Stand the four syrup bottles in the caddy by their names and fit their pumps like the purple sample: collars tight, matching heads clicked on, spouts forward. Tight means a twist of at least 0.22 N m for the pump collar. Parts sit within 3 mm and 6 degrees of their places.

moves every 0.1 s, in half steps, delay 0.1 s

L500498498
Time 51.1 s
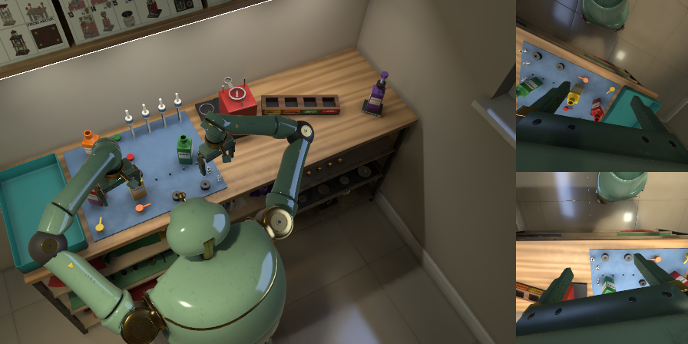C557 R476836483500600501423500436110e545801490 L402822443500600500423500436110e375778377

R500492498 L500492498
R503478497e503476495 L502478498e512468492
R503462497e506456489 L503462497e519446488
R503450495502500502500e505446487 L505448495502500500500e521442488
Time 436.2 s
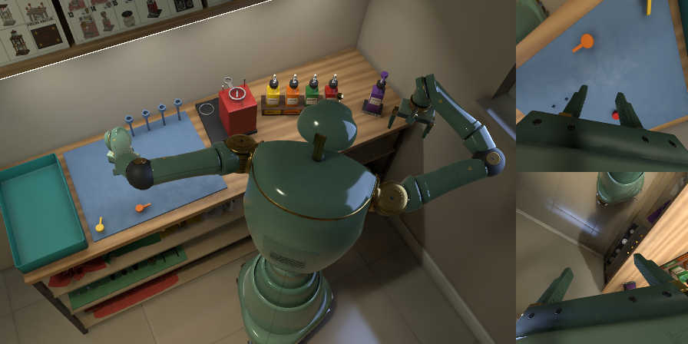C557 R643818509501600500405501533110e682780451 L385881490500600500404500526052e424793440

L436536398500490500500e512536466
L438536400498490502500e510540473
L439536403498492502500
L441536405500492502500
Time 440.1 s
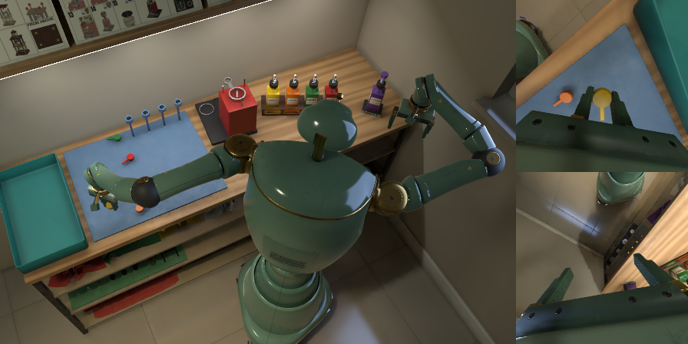C557 R643818509501600500405501533110e682780451 L379887475499600499410499545030e426797434

L559450576500534498500
L559448578500536498500
L557448578500538498500
L557448578500538498500
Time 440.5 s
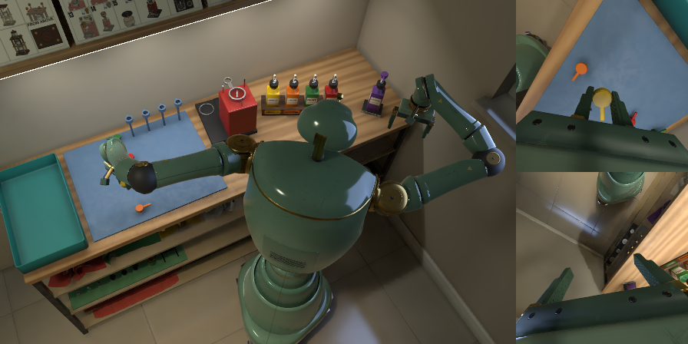C557 R643818509501600500405501533110e682780451 L390877490499600499424500565030e426786439

L559448578500540498500
L559448578500540498500e494484527
L557448578502540498500
L557448576500542498500
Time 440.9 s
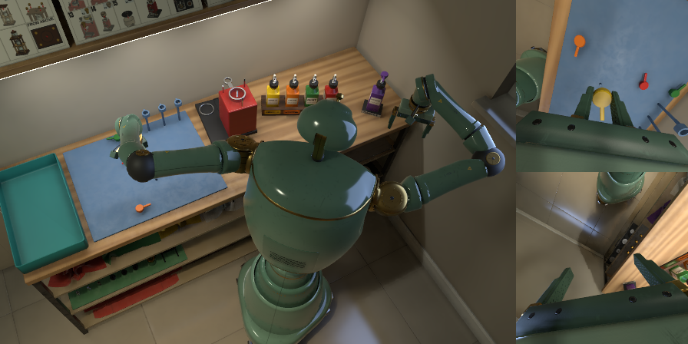C557 R643818509501600500405501533110e682780451 L403865508499600500447500585030e425781445

L561452577500544500500
L563454577500544500500
L565454576500544498500e487502550
L566458574500544498500e486510554
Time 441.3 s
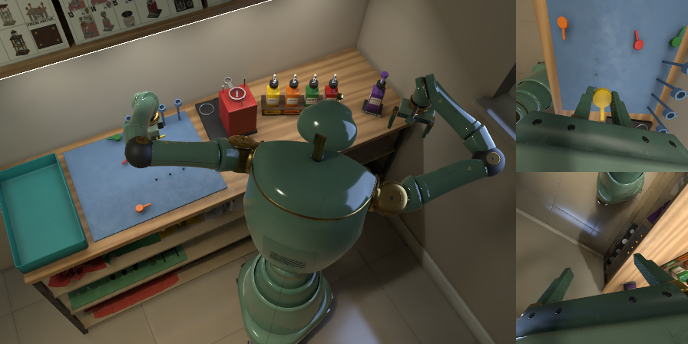C557 R643818509501600500405501533110e682780451 L419853527499600499483501598030e422779456

L568460574502544500500e487510559
L570462575500544500500e489512567
L574464573500544498500
L574468571500544498500
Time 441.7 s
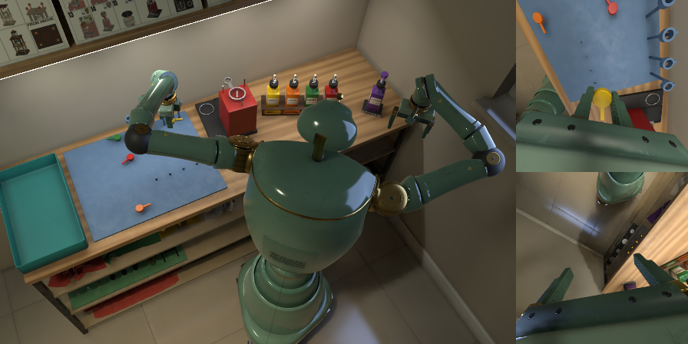C557 R643818509501600500405501533110e682780451 L435845543499600500517501599030e420782471

L577468570500546500500
L579472570500546500500
L581474569502544498500
L584476567502544498500
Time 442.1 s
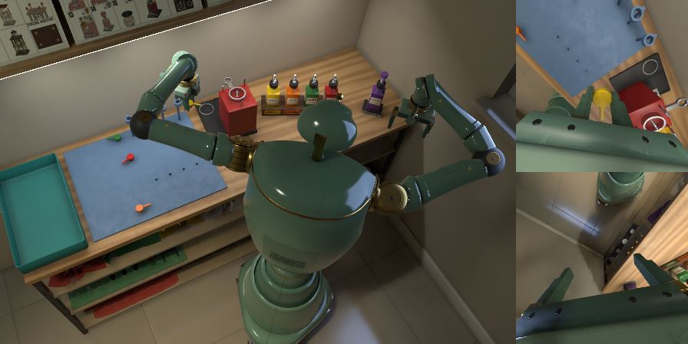C557 R643818509501600500405501533110e682780451 L453838559500600500550500587030e421791492

L582480565500544500500
L584484565500542500500e556592617
L586486568502542500500e565548604
L590484565502544500500e566512590
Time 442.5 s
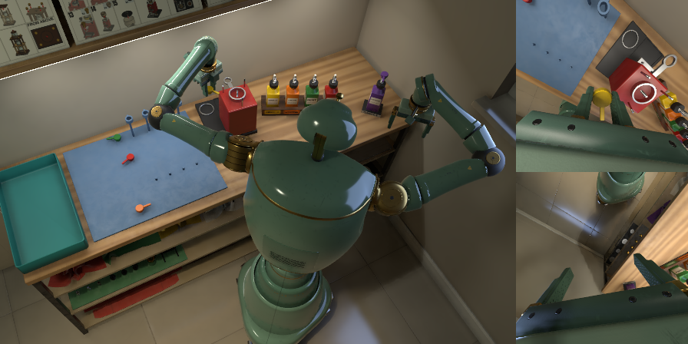C557 R643818509501600500405501533110e682779451 L471835574500600499576500565030e432808516

L591486561502542500500e568496580
L591488561502540500500e572488573
L590490558502540500500e577484568
L590490558502538500500e577478558
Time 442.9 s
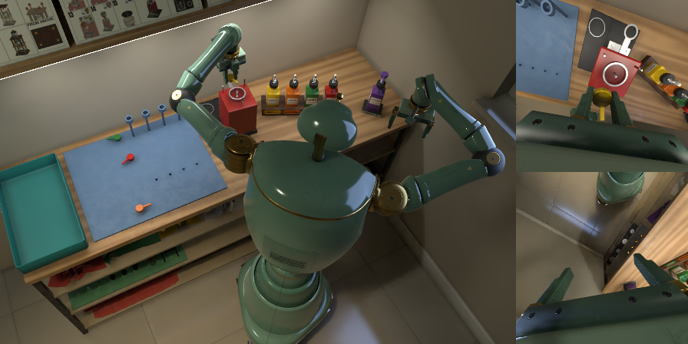C557 R643818509501600500405501533110e682780451 L489833586500600499591501541030e449806533

L592490559502536500500e585476553
L591490561502536498500e590474548
L589492560502534498500e597480542
L587496562504532501500e611492536
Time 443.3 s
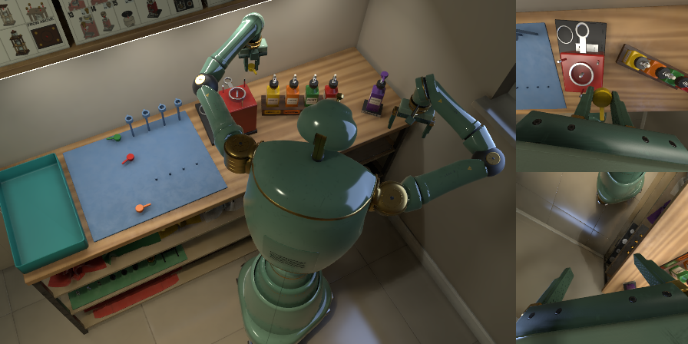C557 R643818509501600500405501533110e682780451 L509831599500600498599500515030e470801544

L585512560504532501500e617504527
L580536554502530500500
L562564542504528501500
L543582528504526501500
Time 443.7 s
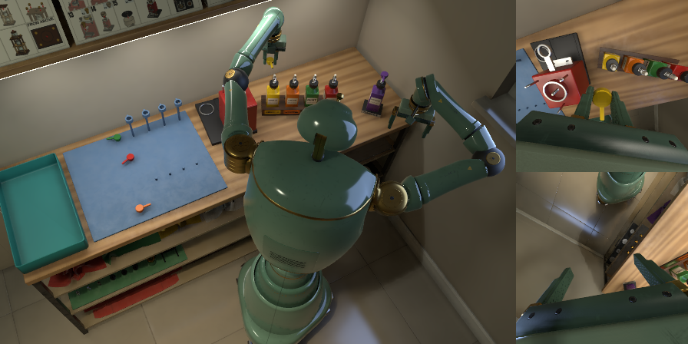C557 R643818509501600500405501533110e682780451 L528842611499600499599501488030e495803549

L521574517504520499500
L504556509504512499500
L497532503502506500500
hold
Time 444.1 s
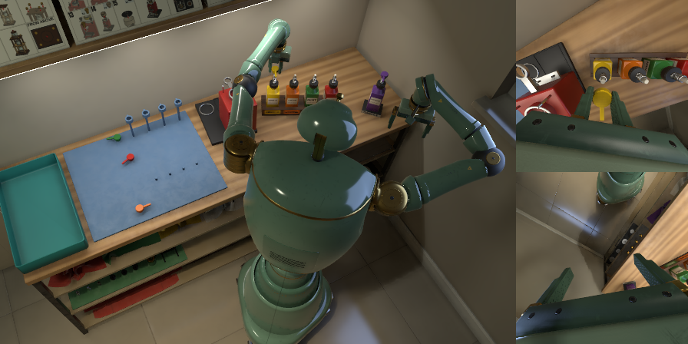C557 R643818509501600500405501533110e682780451 L530852613499600500598500480030e499809549

hold
hold
hold
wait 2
L500512508
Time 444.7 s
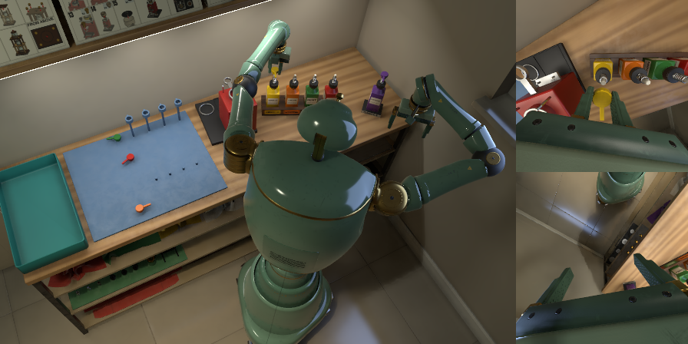C557 R643818509501600500405501533110e682780451 L530852613499600500598501480030e499809549

L502524517500498500500
L503528513
L501526504
hold
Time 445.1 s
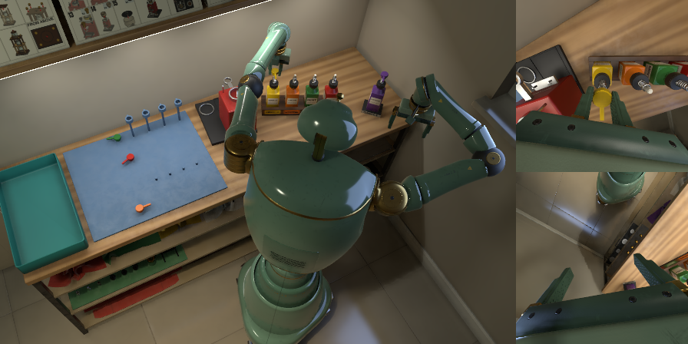C557 R643818509501600500405501533110e682780451 L530858615499600500598501481030e504809548

L498504500
hold
hold
L500508500
L500514500
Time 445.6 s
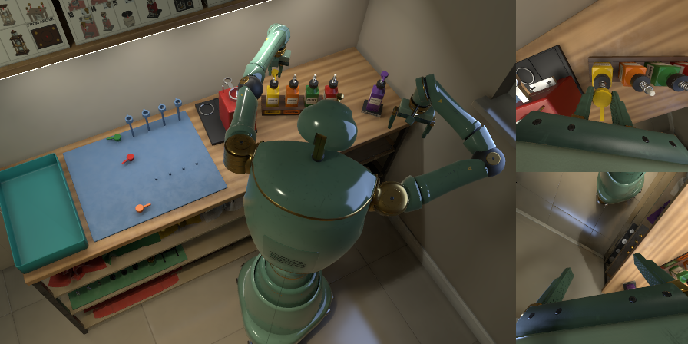C557 R643818509501600500405501533110e682780451 L530858615499600500598501481030e504809548

L500518500
L498518500
L498518500
hold
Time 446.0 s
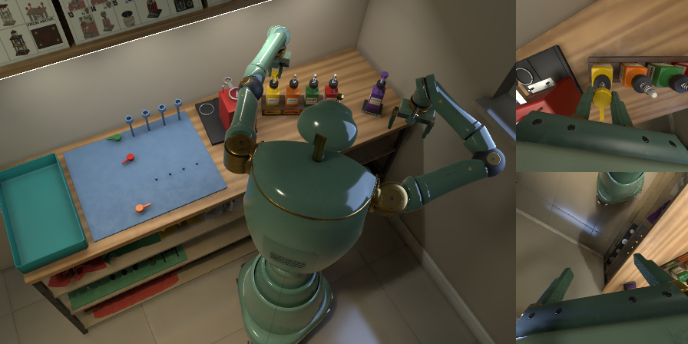C557 R643818509501600500405501533110e682780451 L530860615499600500598501481030e504810548

hold
L500504500
L500502500500500500518
L500500500
hold
